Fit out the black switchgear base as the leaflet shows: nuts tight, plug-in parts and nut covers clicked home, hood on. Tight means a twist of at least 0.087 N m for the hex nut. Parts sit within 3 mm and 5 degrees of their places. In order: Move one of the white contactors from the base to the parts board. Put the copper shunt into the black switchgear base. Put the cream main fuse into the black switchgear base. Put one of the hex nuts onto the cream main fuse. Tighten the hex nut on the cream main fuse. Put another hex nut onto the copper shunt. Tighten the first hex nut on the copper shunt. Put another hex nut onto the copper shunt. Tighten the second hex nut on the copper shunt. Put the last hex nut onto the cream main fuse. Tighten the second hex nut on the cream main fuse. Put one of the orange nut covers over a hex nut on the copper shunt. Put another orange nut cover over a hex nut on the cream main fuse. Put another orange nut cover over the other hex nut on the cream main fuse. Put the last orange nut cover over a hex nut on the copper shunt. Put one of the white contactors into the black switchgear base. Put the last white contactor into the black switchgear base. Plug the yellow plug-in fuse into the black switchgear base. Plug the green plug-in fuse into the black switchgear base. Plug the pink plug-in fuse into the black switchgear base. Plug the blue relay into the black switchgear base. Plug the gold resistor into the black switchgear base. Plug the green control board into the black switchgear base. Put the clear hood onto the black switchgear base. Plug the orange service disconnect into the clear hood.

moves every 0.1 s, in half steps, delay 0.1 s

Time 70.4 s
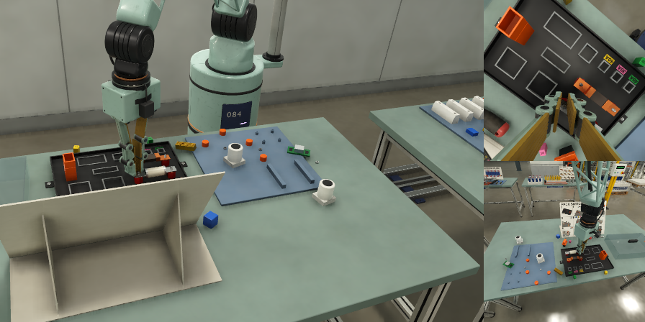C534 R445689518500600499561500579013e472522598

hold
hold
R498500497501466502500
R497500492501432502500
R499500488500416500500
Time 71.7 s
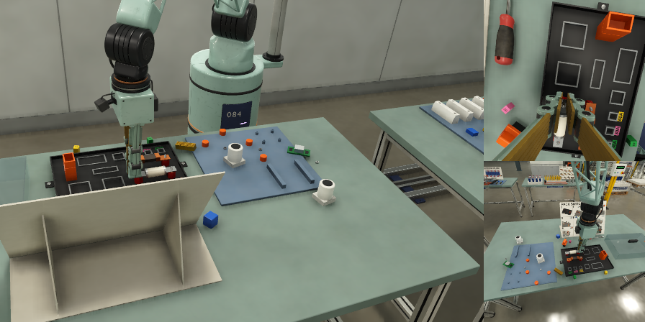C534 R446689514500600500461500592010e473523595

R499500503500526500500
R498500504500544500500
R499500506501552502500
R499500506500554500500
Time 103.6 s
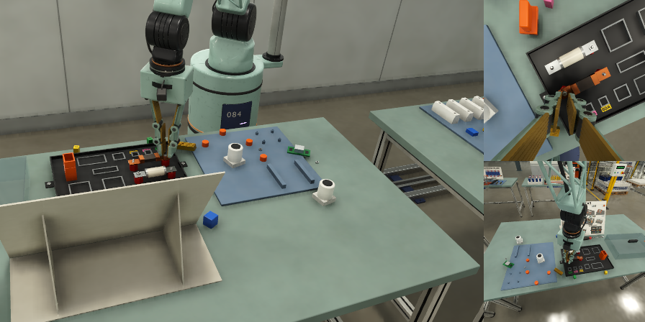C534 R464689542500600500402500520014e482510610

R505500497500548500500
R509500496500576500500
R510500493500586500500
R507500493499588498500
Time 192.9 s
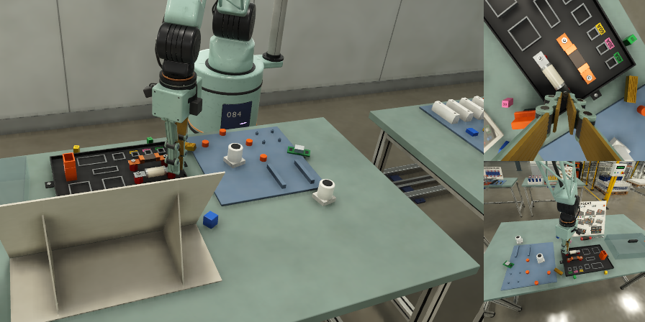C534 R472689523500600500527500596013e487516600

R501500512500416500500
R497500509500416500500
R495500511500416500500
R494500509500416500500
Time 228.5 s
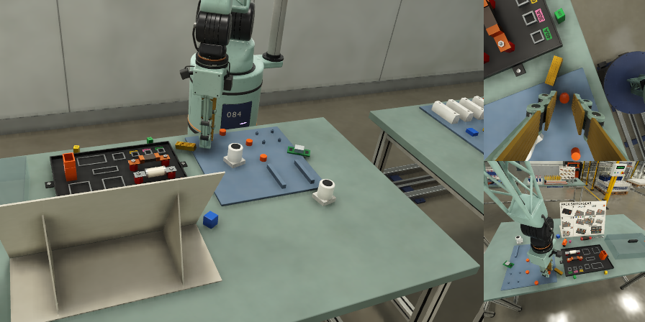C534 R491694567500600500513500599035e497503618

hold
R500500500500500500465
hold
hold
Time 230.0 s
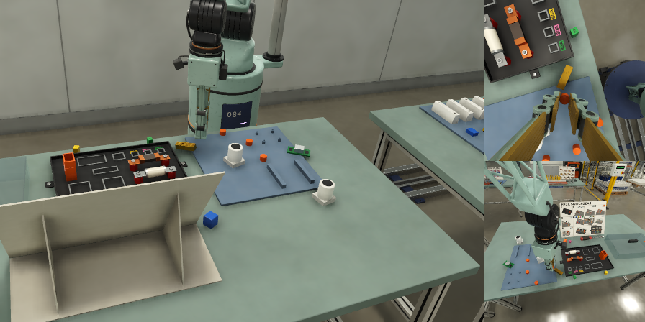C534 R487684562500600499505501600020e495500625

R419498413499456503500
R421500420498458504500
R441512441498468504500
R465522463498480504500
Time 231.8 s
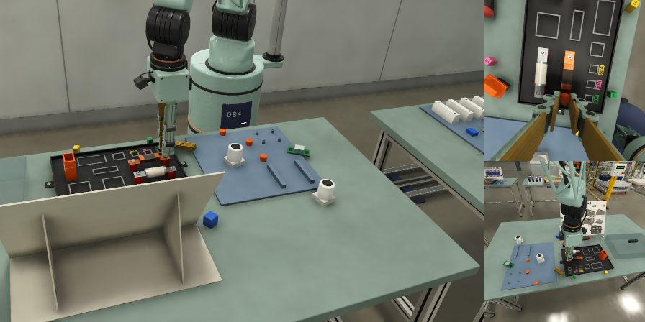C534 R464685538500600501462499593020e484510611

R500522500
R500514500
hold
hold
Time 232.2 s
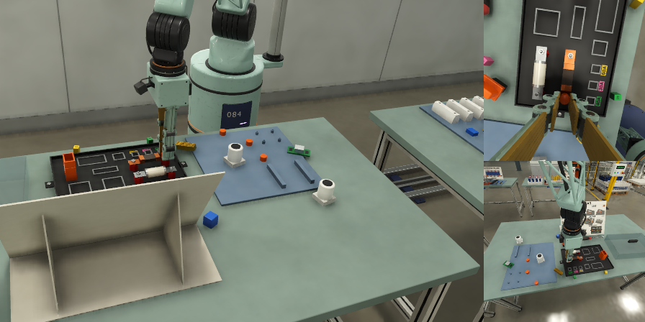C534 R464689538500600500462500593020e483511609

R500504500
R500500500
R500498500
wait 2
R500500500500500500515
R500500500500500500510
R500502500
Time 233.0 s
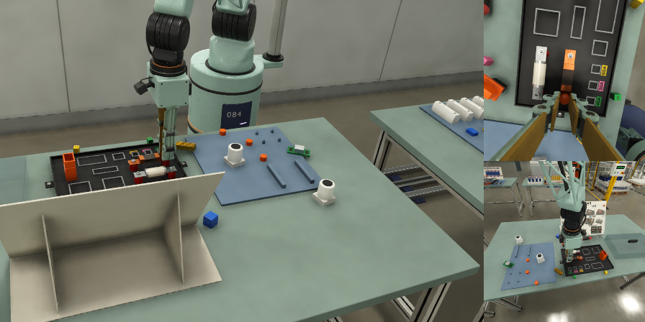C534 R464689538500600500462500593020e483511609

hold
hold
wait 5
R500498500
hold
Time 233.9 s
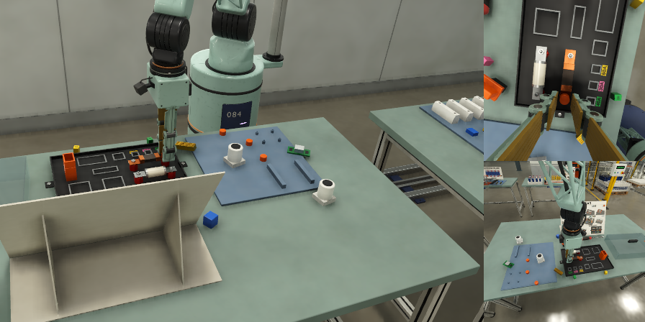C534 R464689538500600500462500593030e483511609

hold
hold
R509474506500500500505
R521450513
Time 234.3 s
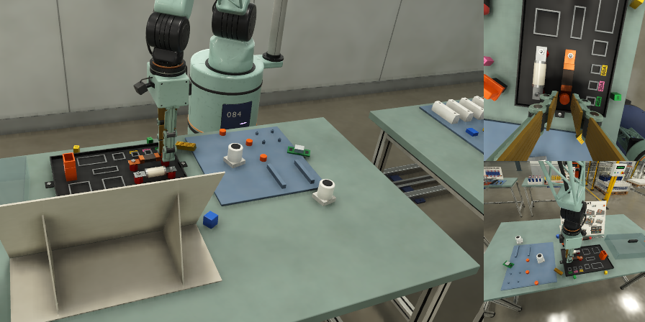C534 R464689538500600500462500593030e483511609

R549452529
R573482542
R589504553
R590508554
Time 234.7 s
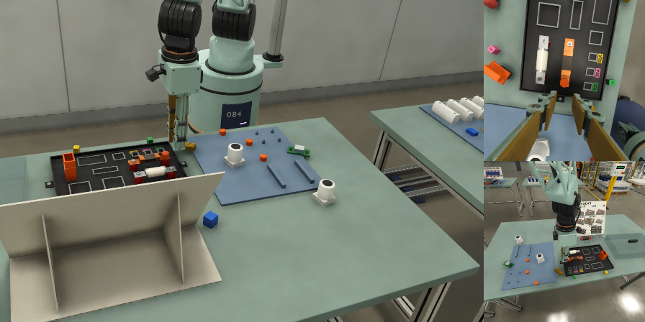C534 R473681544500600499462501593035e489505617

R593512555
R593512555
R592512553
R590512554
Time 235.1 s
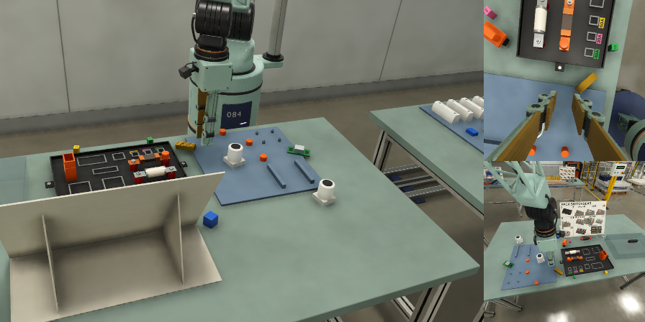C534 R492683555498600499462501593035e499501622

R590512554
R590512554
R589512553504500495500
R584510549
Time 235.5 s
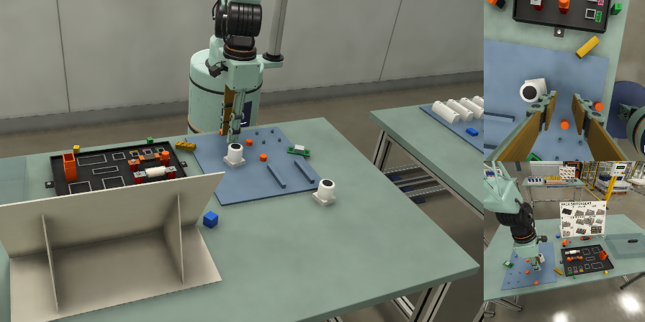C534 R510686566498600499462500593035e510499626

R565508538
R541506525
R520504511
R507502503
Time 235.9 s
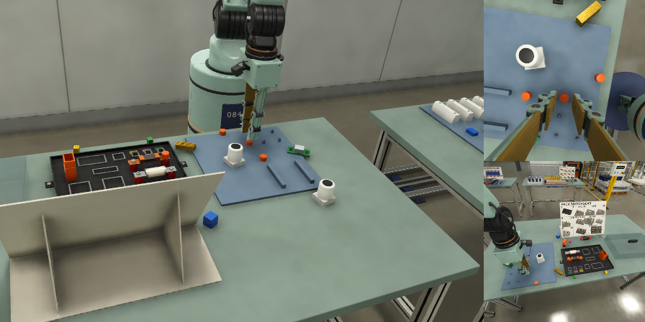C534 R524687574498600499462500593035e517498629

hold
hold
R500516500
R500532500
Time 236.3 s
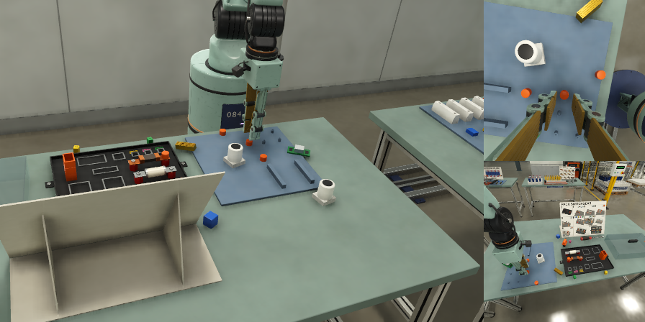C534 R525688574500600500462500593035e517498628

R500540500
R501530502
R501516502
hold
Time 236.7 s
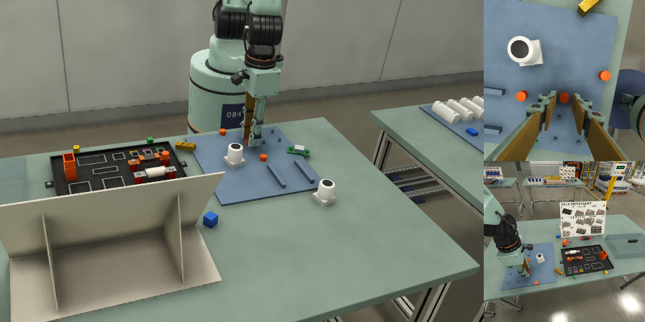C534 R525694574500600501462500593035e518502622

hold
R500500500500500500465
hold
hold
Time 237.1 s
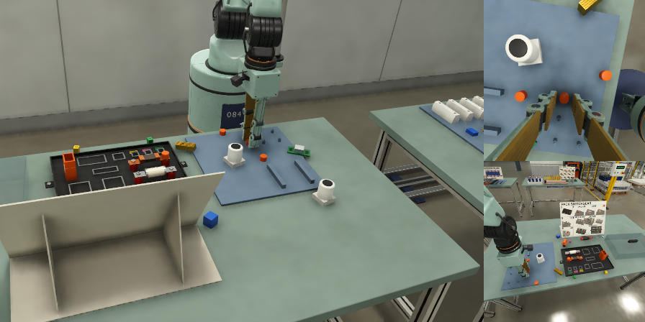C534 R525695574500600500462500593035e518502621

hold
hold
hold
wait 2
R500468500
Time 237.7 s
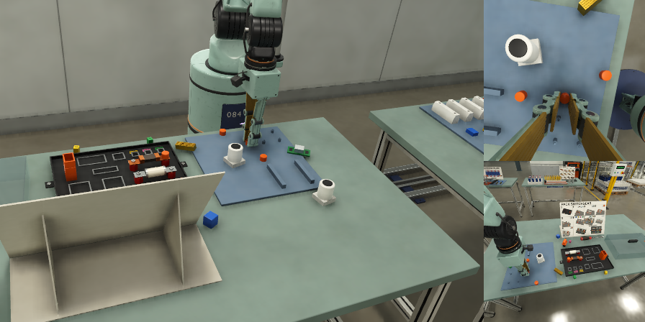C534 R525695574500600500462500593020e518502621

R496436498
R484414487
R467422469500500500500
R446446450
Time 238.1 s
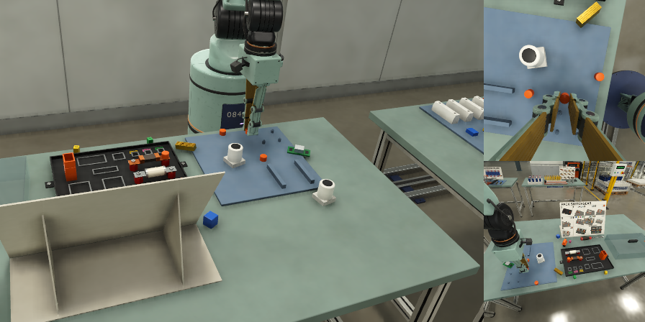C534 R523682573500600499462501593020e516497631

R428476433
R418500423
R415504422
R415504425
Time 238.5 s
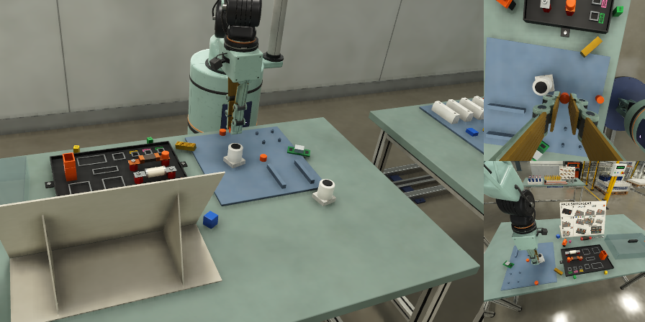C534 R508677559502600501462500593020e508497630

R415504425
R415504425
R415504422498500504500
R415506422
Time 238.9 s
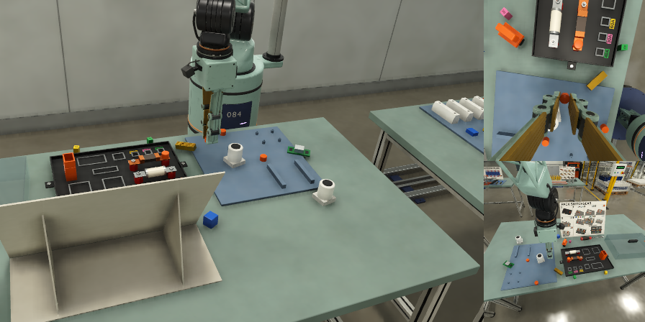C534 R492678544502600501462500592020e499502620

R417506424
R419512427
R426518434
R451530453
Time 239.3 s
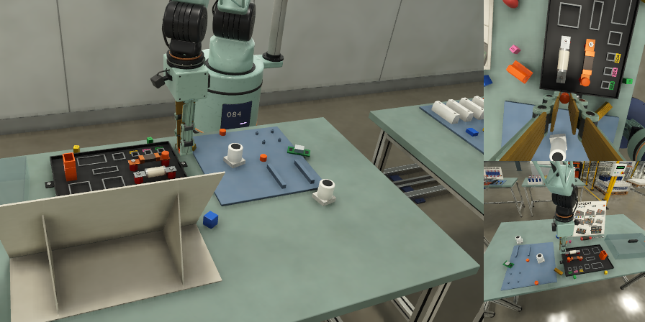C534 R475679529502600502462499592020e490509610

R474536476
R493526493
R499510498
hold
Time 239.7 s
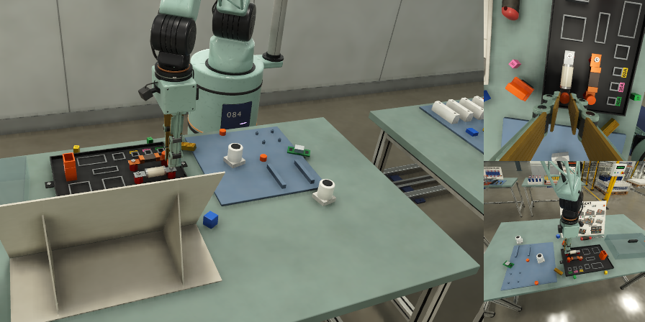C534 R470685525501600501462499592020e486514603

hold
R500512500
R500520500
R501526497
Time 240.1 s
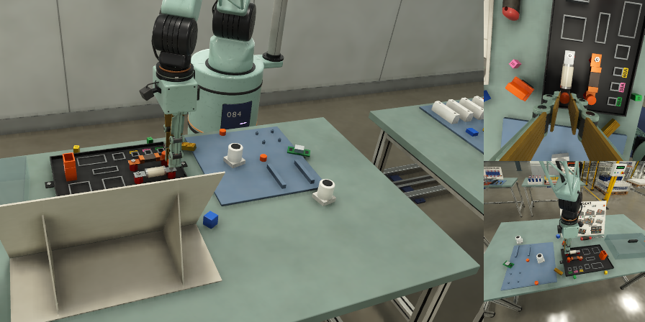C534 R470686525500600500462500592020e487514603

R500522500
R500516500
hold
hold
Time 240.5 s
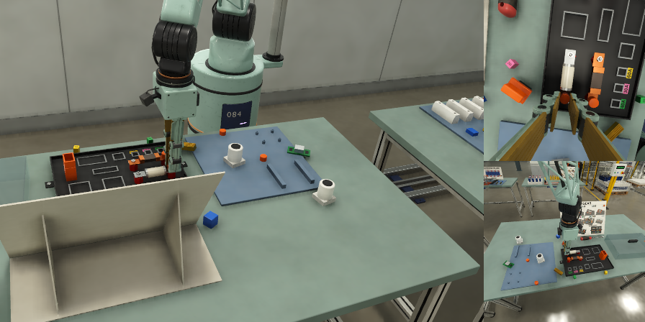C534 R470689525500600500462500593020e486516601

R500502500
R500498500
hold
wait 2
R500500500501500502514
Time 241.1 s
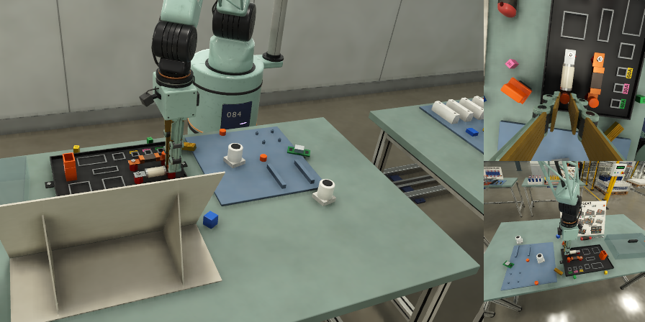C534 R470689525500600500462500593020e486516601

R500502500501500502510
hold
hold
hold
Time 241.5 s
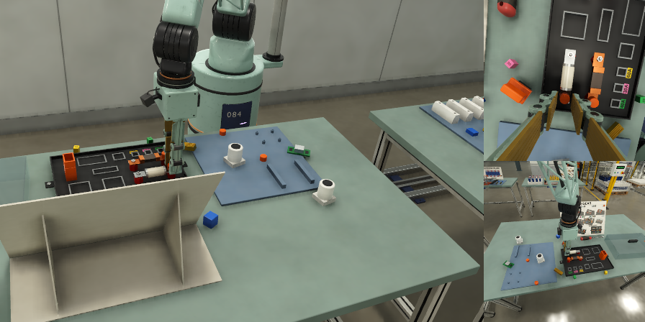C534 R470689525500600501462499593030e486516601

hold
hold
R509470503500500500505
R524442510
R557440527500498500500
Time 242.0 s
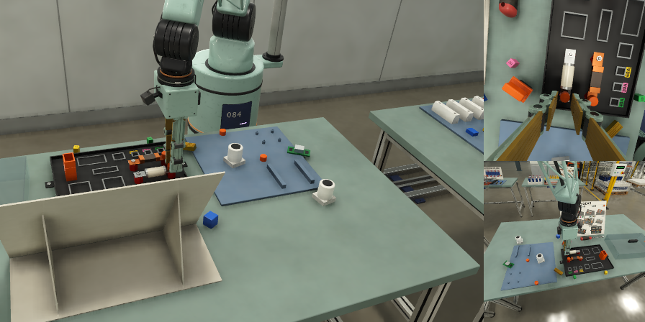C534 R471686525500600501462499593034e487515602

R585468539
R604486545
R606490549502498499500
R606494549
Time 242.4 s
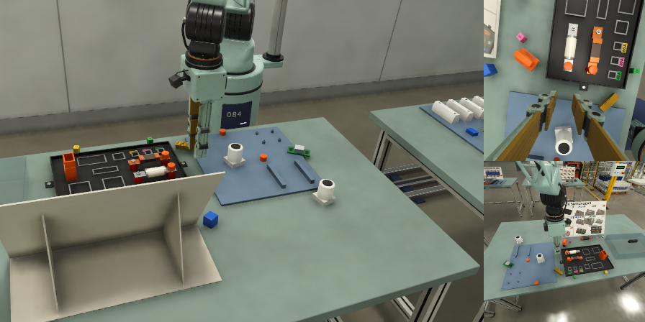C534 R489679533499600500461500592035e496508611

R606494549
R606492549502498496500
R604492550
R604494550
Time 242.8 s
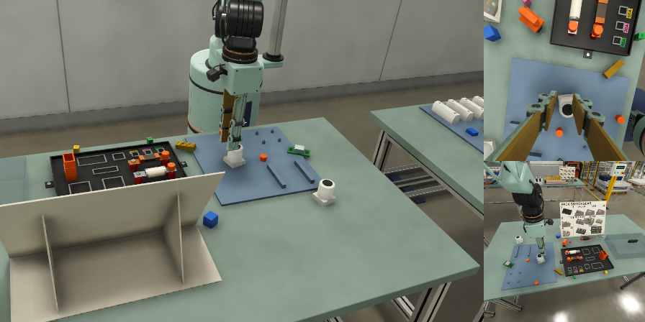C534 R510677543498600500460499592035e508503618

R602500547501498494500
R591524542
R571550534
R544558518
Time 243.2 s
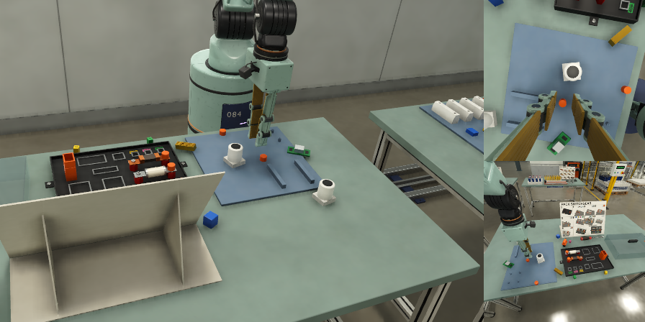C534 R529679552498600499459500591035e518501624

R517548508502500496500
R501526502
hold
hold
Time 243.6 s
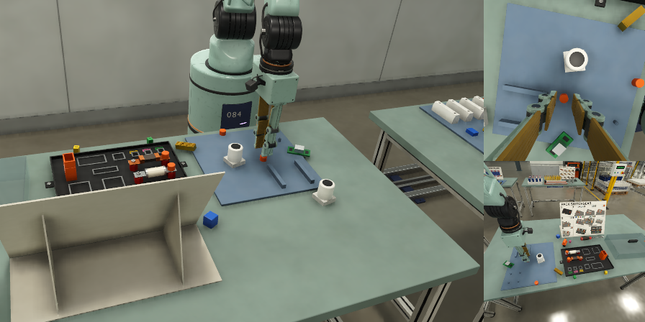C534 R533688553499600500459500591035e522504617

hold
R500518500500504500500
R500534500500506500500
R502540499
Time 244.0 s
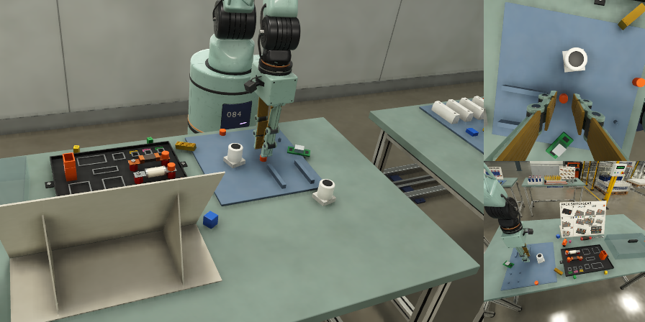C534 R533689553500600500461500592035e521505617

R501530502500502500500
R501516502
R500506500
hold
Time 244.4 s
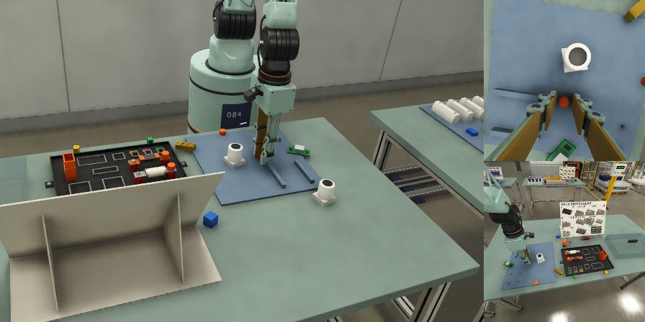C534 R533695553500600500462499592035e523508611

R500500500500500500465
hold
hold
hold
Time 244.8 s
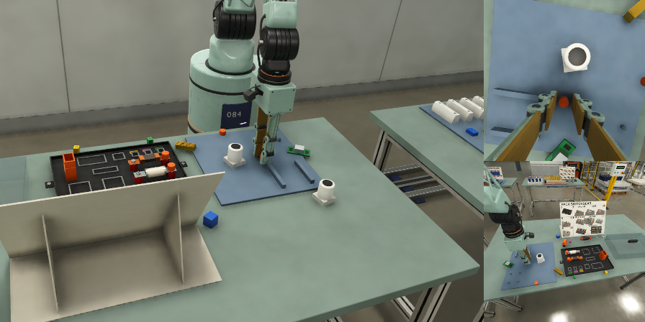C534 R533695553500600500462500592030e523508611

hold
hold
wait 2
R500470500
R499438498
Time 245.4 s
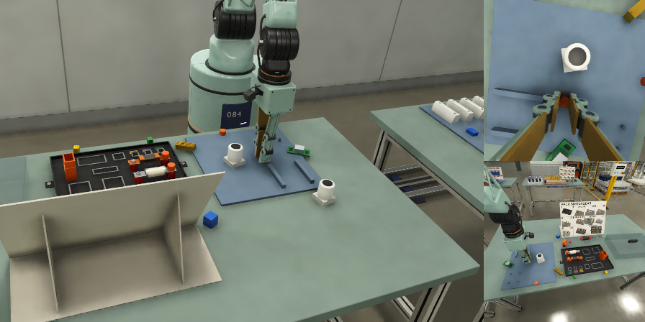C534 R533695554500600500462499592019e523508611

R491408497
R478410489
R448434477
R422468464
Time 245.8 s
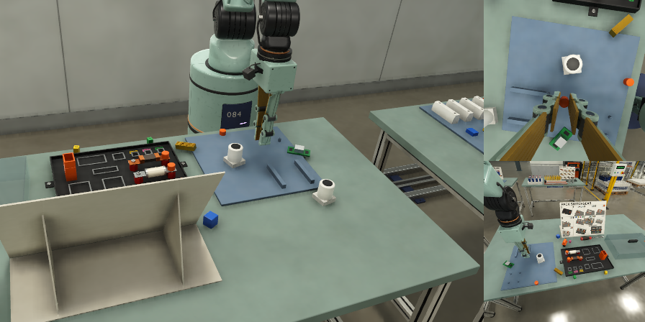C534 R530677552500600499462501592019e519501624

R404498454
R397506456
R399510455
R399510455
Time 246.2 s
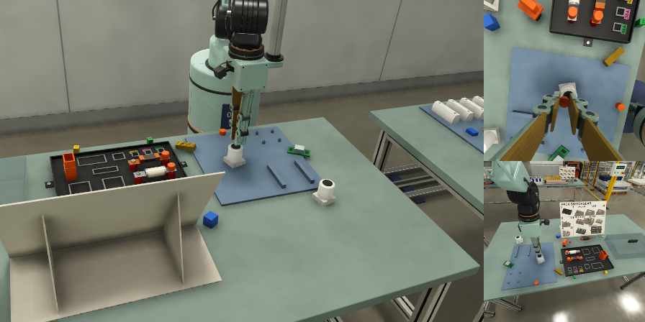C534 R511676544502600501462499592019e509502621

R399512455
R399512455
R400512457
R401510454
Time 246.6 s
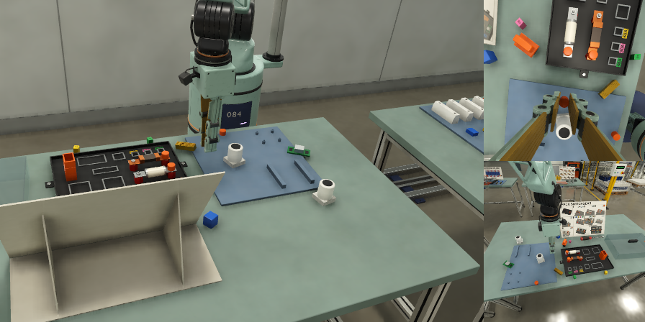C534 R491678534502600501462500592019e499506614

R401510454
R399510455
R400510457
R399512455
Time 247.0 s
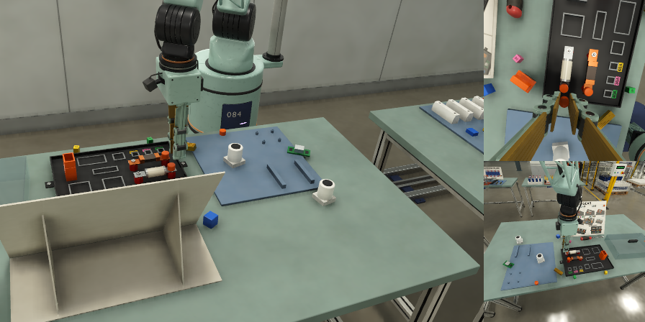C534 R470679525502600501462499592019e488511607

R400512457
R406512458
R431520470
R460526481
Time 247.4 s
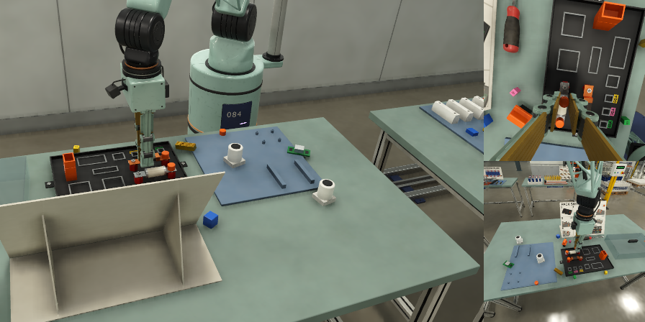C534 R451681517502600501462499592019e477518601

R484522491
hold
hold
hold
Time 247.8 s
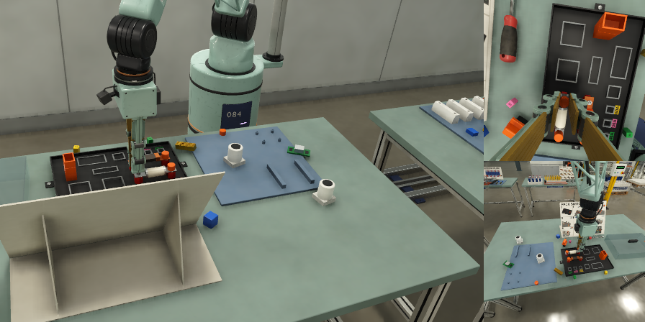C534 R448685515500600500462500592019e474521598

R500510500
R501518497
R501526497
R500522500
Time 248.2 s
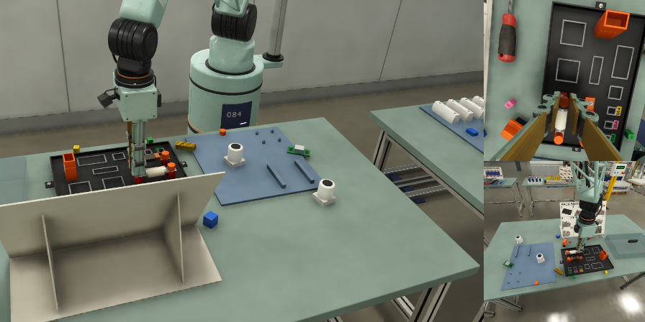C534 R448687515500600501462499592019e474521597

R500516500
R500508500
hold
hold
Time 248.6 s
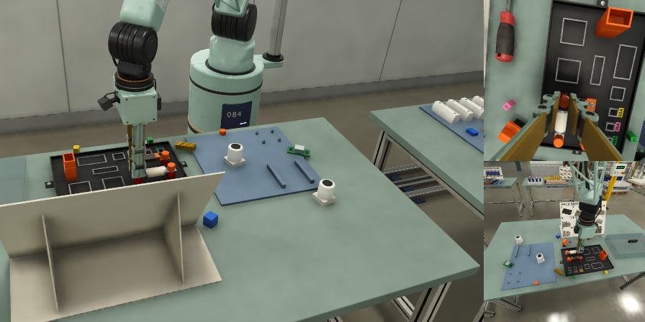C534 R448689515500600501462499592019e474522596

R500502500
R500500500
R500498500
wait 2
R500500500500500500515
R500502500500500500510
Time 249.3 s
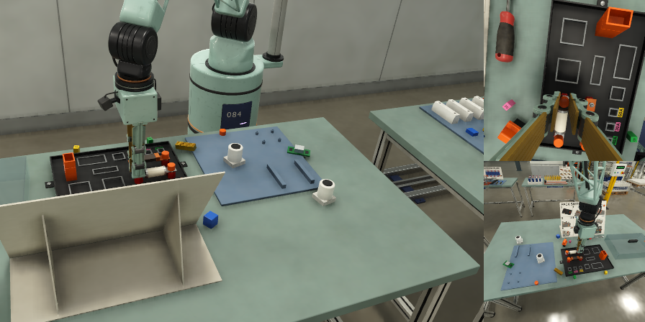C534 R448689515500600500462500592019e474522596

hold
hold
hold
hold
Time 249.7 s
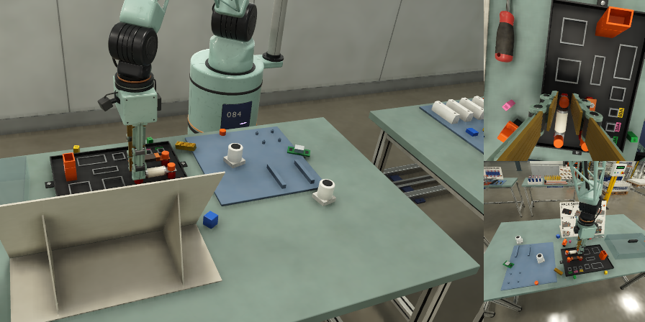C534 R448689515500600500462500592030e474523596

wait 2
R500474500
R500450500
R500442500
R502460499
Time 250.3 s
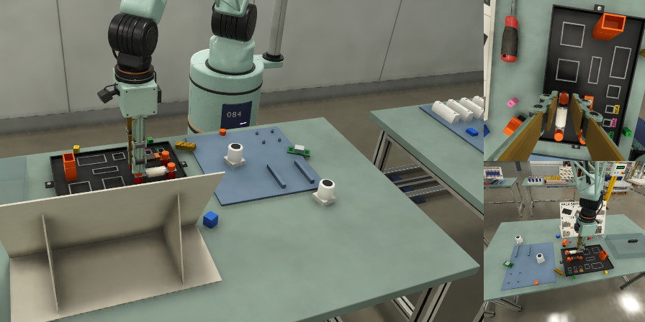C534 R448682515500600500462500592030e474520598

R500480500
R500494500
hold
hold
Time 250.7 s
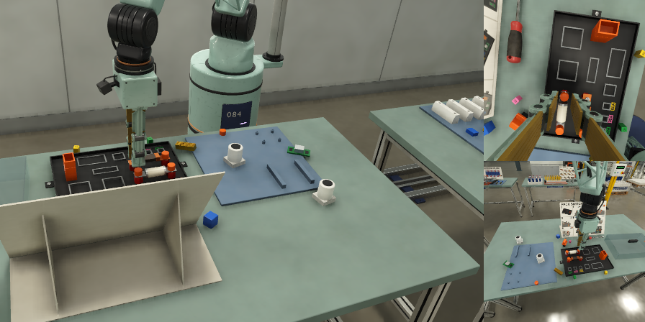C534 R448679515500600500462500592030e475518601

B500501500
B500509500
B500524500
B500538500
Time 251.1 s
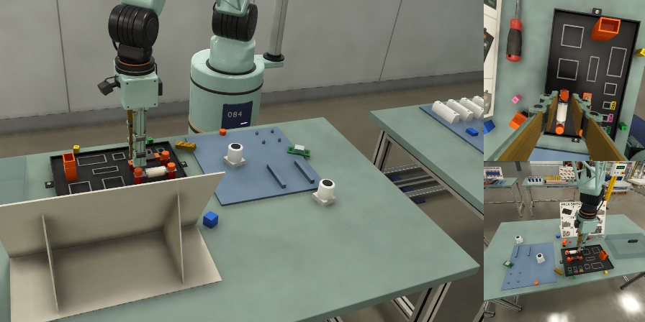C534 R449679516500600501462500592030e476518601

B500542500
B500535500
B500520500
hold
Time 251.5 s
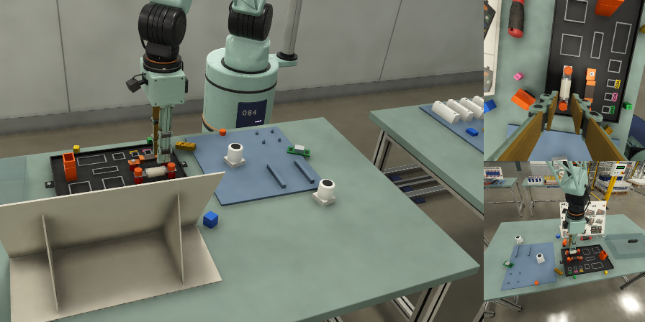C534 R464679522500600500462500592030e490518607

hold
hold
hold
hold
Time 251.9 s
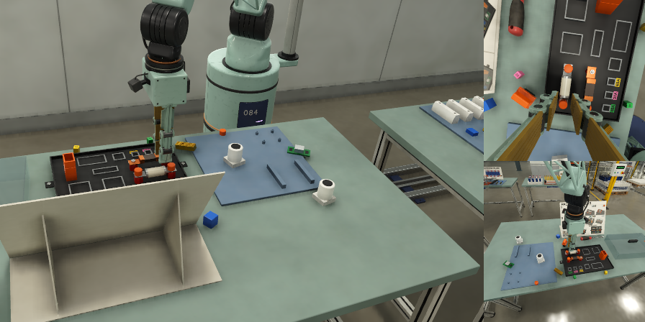C534 R464679522500600500462500592030e492518608

R514504524500500500505
R531506552
R545508576
R550510584
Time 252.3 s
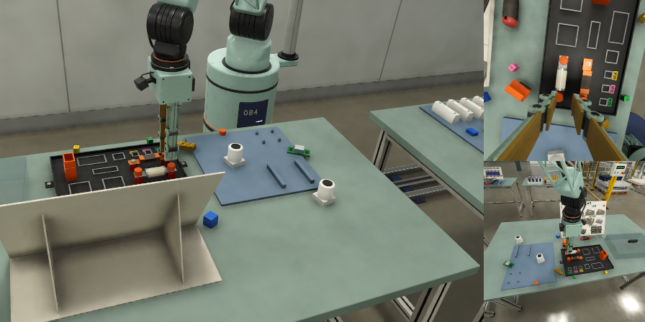C534 R468680528500600500462500592034e493516610

R554512589
R554510589
R554510589
R553512588
